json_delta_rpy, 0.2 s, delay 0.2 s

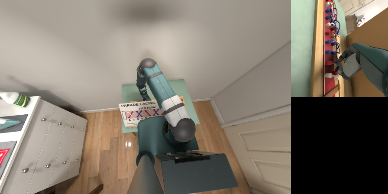R 377 122 43, -27 26 -93, -69 -72 0, 0, tips 16 40 106, 20 50 107, 6 44 64. Base. Head -6 63. Camera 2 167 965, 45 -4 -89, -10 -100 0

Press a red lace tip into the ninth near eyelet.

{"arm": {"position": {"x": 0.0, "y": 0.9, "z": 2.9}}}
